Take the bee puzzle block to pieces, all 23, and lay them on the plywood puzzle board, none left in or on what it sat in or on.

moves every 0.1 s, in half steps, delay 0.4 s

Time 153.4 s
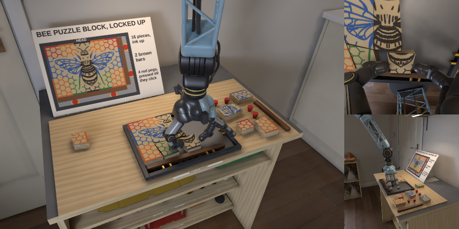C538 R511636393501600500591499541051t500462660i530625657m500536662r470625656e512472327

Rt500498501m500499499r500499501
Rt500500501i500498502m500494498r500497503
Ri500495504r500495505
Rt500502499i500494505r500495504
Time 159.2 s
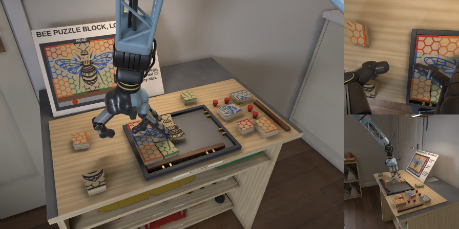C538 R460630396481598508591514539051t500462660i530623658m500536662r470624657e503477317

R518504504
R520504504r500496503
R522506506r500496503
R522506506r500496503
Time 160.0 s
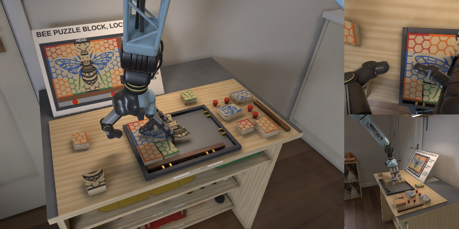C538 R466631398483598510591512539051t500462660i530622659m500536662r470620661e504477319

R558486512494500496500r500504495
R584498516494498490500r500503497
R598506518494498486500
R600508518494498484500r500503498
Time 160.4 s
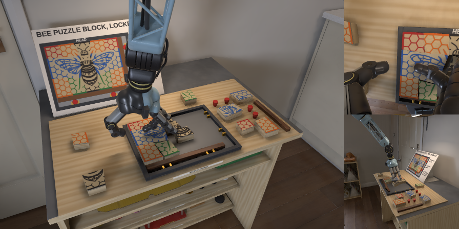C538 R469630399482598509591513539051t500462660i530622659m500536662r470621661e506476320

R600504520494500484500
R596504518492500484500r500505496e498512514
R580502518494500486500r500503497
R556504514496500488500
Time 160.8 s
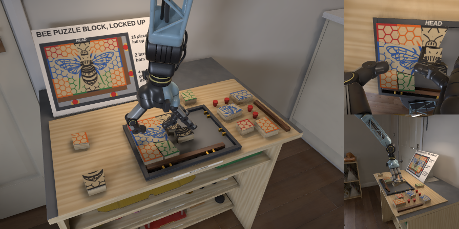C538 R485629402489599505591508540051t500462660i530622659m500536662r470619662e509473323

R530502510r500502498
Rr500504496
R500500500
hold
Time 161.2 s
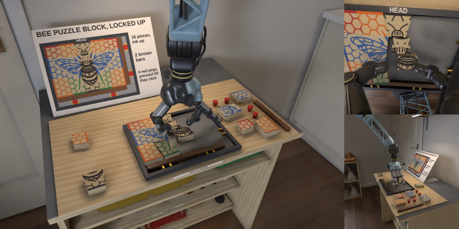C538 R503630405499600501592501540051t500462660i530622659m500536662r470623659e510475327

hold
R502516502500498500500
R502532502500496500500
R502534502
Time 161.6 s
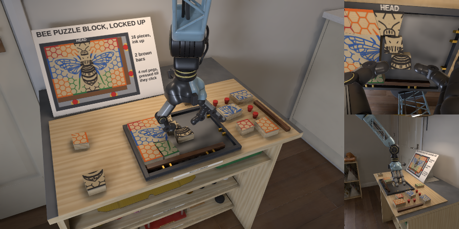C538 R505630406501600501592499540051t500462660i530622659m500536662r470622659e510476328

R500522500
hold
hold
R500500500
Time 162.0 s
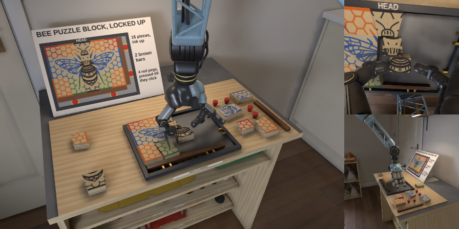C538 R506634407501600501591499541051t500462660i530622659m500536662r470622659e509478329

hold
hold
Rt500504498i500503497m500496498r500503498
Rt500505498m500495498
Rm500495498
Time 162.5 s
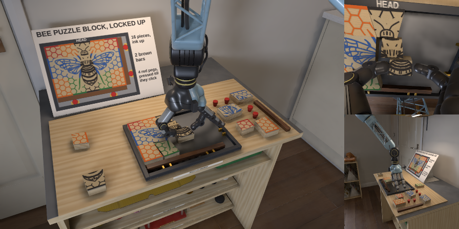C538 R506636407501600501591499541051t500462660i530622659m500536662r470622659e509479331

Ri500503497
Rt500500501m500495498
Rt500500501i500501499m500494498r500497503
Rt500501500i500500499r500495505
Rt500502499i500500499r500494505
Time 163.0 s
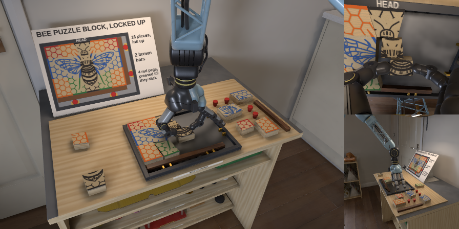C538 R506636407501600501591499541044t500465658i530622660m500533661r470624657e509479331

Rt500503498i500501499r500497502
Ri500502498m500494498r500499501
Rt500504498i500502498m500493498r500502498
R500500500
R500498500t500505498i500503498m500492498r500500499
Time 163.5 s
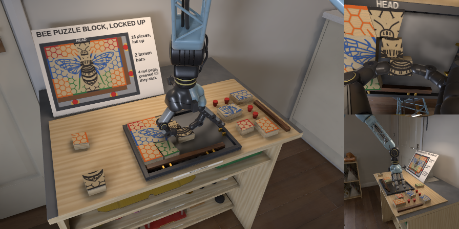C538 R506636407501600501591499541043t500464659i530617663m500531660r470620661e509479331

R500494500t500506498i500503498m500491497r500496503
R500484500m500490497r500493505
R500474500t500507497i500501499m500489496r500493505
R500464500
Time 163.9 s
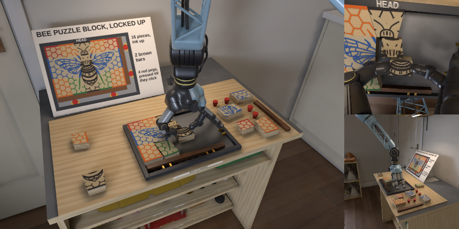C538 R506636407501600501591499541043t500464658i530614666m500531660r470617663e509479331

R500458500t500508496i500499501m500488495r500496502
R504452508t500509496i500497502m500487495r500497502
R512452524
R524466558m500485494r500498502
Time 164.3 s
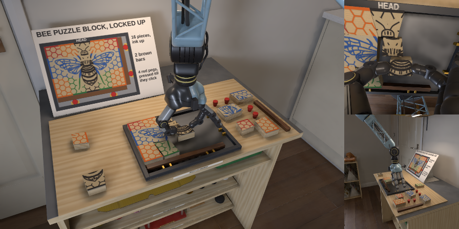C538 R506633407501600501591499541043t500464658i530616664m500530660r470612667e510477329

R534484588t500510496i500496502m500484494r500497502
R542496606i500496503m500483493r500497502
R546498610500502498500t500511495i500495503e512544568
R546496608t500512495i500494503m500482492r500498501e512546566
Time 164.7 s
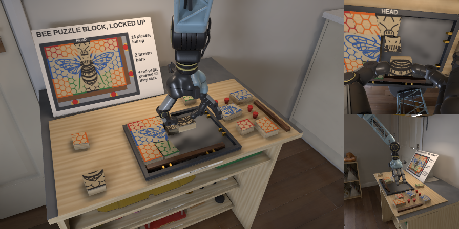C538 R507624408501600501591499541043t500465658i530613666m500531660r470608669e512473327

R546500606i500497502m500481492r500498501
R552502604502500500500i500495502r500498501
R556502604t500513494i500495503m500480491r500497501
R552502604502502498500
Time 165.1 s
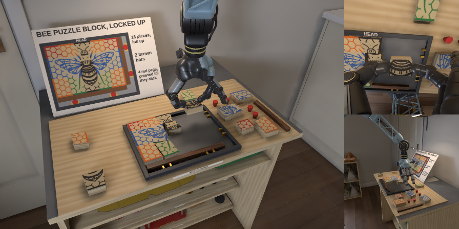C538 R514622428501600501591498541043t500465658i530609669m500530660r470605671e515478339

R548504606t500514494i500496502m500478490r500496502
R540516594
R534532576t500515493i500497501m500477489r500496502
R518550542i500497501m500476489r500496502
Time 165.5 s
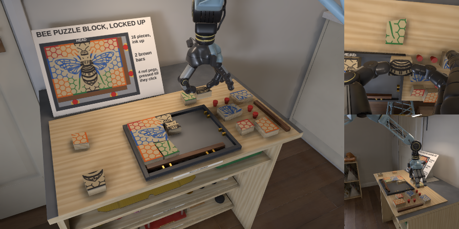C538 R524622449502600501591498540043t500465658i530602673m500530660r470602673e520488353

R506558516
R498552500e492530508
R500538500
R500522500i500499501r500499500
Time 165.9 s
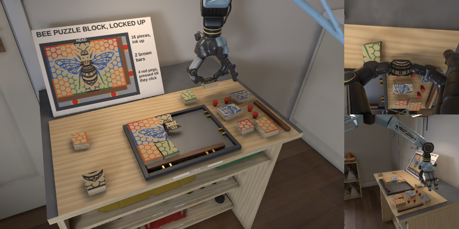C538 R533625468504600501592496540043t500465658i530598675m500530660r470599675e527500367

hold
R500498498
hold
hold
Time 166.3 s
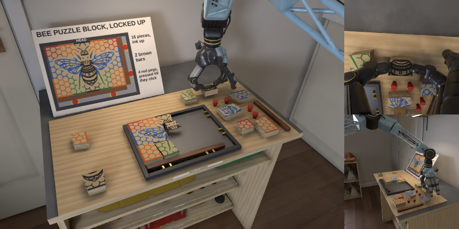C538 R533635470503600501592497540043t500465658i530596675m500530660r470596676e527507370

R500500500t500508497m500487495
R502502498t500499500m500499500
Rm500501500
R502498500t500499502
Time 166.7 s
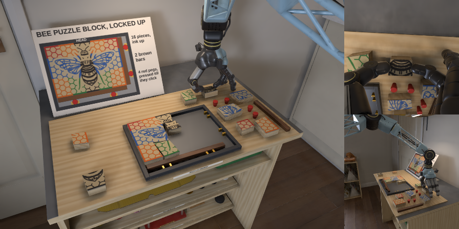C538 R533636470503600501592497540043t500465658i530595676m500530660r470595676e527507370

R500480500t500499503m500502500
R498464494t500498504i500511494m500505501r500511495
R482454478t500498501i500517491r500520489
R462462458496500502500t500499499i500520488r500520488
R442480438494500502500t500501497i500516489r500516489
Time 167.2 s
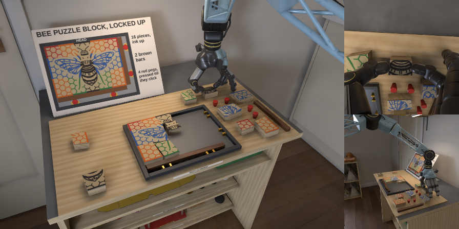C538 R533637470503600501592497540044t500464659i530595676m500531660r470595676e527507370

R436496424492500502500t500501498i500512491r500512491
R428502418492500502500i500509493e460478452
R426500418492500504500r500504496e462478450
R424498416492500504500i500502498
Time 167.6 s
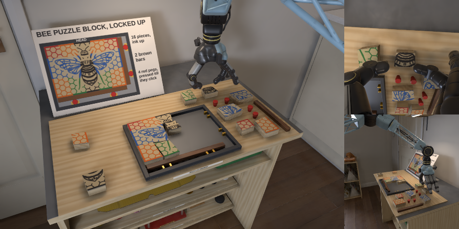C538 R530629466502600501592497540050t500462661i530611668m500535661r470612667e525500366

R426498414492500504500r500502498
R424500414492500502500i500502498r500503497
R422500414492498504500i500503497r500503497
R420500412492498504500r500505496
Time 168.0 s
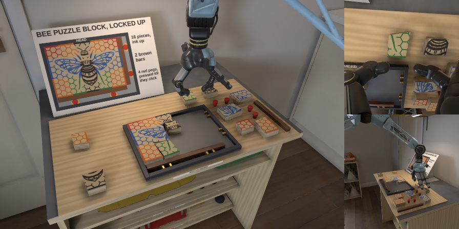C538 R516629450500600496592501540049t500463659i530623658m500535661r470623658e518495356

R424498412492500504500r500505496
R422498414492500502500i500504496e470488450
R424498418492500502500e470492452
R424498420492498504500e474490454
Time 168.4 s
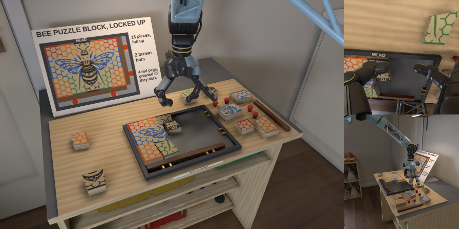C538 R501629432498600492592505540050t500463659i530622659m500535661r470620661e512490346

R424496420492500504500
R424498420492500504500
R426500422492500504500
R440504434494498504500
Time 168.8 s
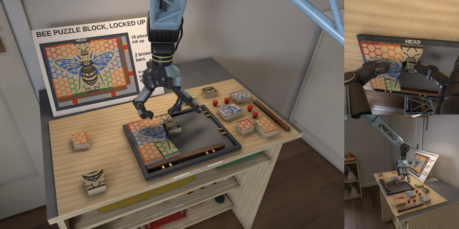C538 R485628415496599487591508539050t500463659i530622659m500535661r470624657e507487336

R458508452
R478516474
R494522490
R508518502
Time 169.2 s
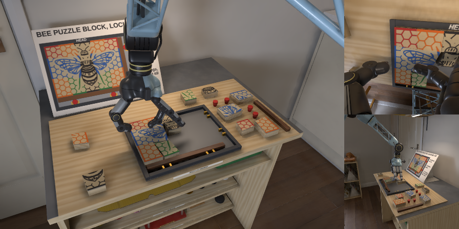C538 R470628398494598482591513539050t500463659i530622659m500535661r470625657e503485328

R514510504i500502498
R514506504i500504497
R514504506i500501499
R518502508i500502498
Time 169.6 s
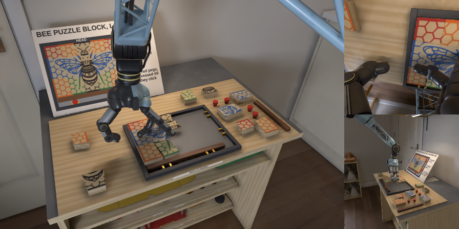C538 R465631392493598481591514540050t500463659i530623659m500535661r470625657e501485325

R524500508i500498501
R524498508498500502500
R522498508
R514498504i500501500
